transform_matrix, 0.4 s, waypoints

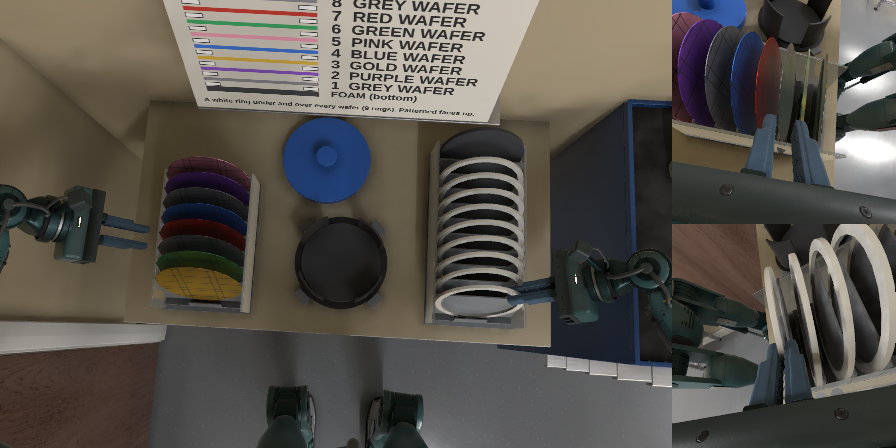R 381 -267 961, -18 79 -59, 95 -1 -30, 4. L 437 360 1007, -4 -71 -70, -100 0 5, 16. Base. Camera 309 29 1957, 17 1 -98, 6 -100 0
right matrix: 0.239 0.954 -0.180 0.381 0.616 -0.006 0.788 -0.267 0.751 -0.299 -0.589 0.961; gripper: 0.004
left matrix: 0.033 -0.999 -0.037 0.437 -0.704 0.003 -0.710 0.360 0.710 0.050 -0.703 1.007; gripper: 0.016
base: 0.000 0.000 0.000

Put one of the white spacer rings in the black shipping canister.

right matrix: 0.228 0.962 -0.150 0.382 0.566 -0.006 0.824 -0.270 0.792 -0.273 -0.546 0.988; gripper: 0.000
left matrix: 0.030 -0.999 -0.038 0.437 -0.704 0.006 -0.710 0.360 0.709 0.048 -0.703 1.007
base: -0.001 0.000 0.000
